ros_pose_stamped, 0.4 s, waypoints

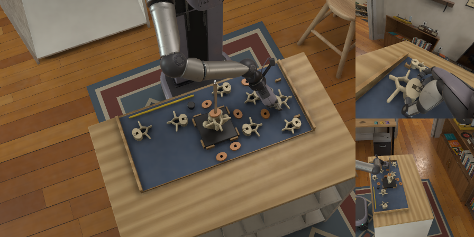R 465 138 816, 1 45 -89, 100 -2 0, 26, tips 12 12 93, 14 66 95, 5 36 54, -9 35 49. Base. Camera 1181 -386 2475, -43 8 -90, 33 94 -7
pose: {position: {x: 0.4652, y: 0.1377, z: 0.8160}, orientation: {x: -0.693, y: -0.682, z: -0.166, w: 0.165}}
gripper: {position: 0.0264}
thumb: {thumb_x: 0.0123, thumb_y: 0.0124, thumb_z: 0.0934}
index: {index_x: 0.0142, index_y: 0.0665, index_z: 0.0946}
middle: {middle_x: 0.0052, middle_y: 0.0364, middle_z: 0.0542}
ring: {ring_x: -0.0088, ring_y: 0.0348, ring_z: 0.0487}
base: {forward: 0.0000, left: 0.0000, turn_left: 0.000}

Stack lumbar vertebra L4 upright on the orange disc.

pose: {position: {x: 0.4878, y: 0.1106, z: 0.9012}, orientation: {x: -0.727, y: -0.646, z: -0.175, w: 0.156}}
gripper: {position: 0.0116}
thumb: {thumb_x: 0.0163, thumb_y: 0.0364, thumb_z: 0.0864}
index: {index_x: 0.0170, index_y: 0.0434, index_z: 0.0855}
middle: {middle_x: 0.0052, middle_y: 0.0374, middle_z: 0.0531}
ring: {ring_x: -0.0088, ring_y: 0.0358, ring_z: 0.0467}
base: {forward: 0.0000, left: 0.0001, turn_left: 0.000}
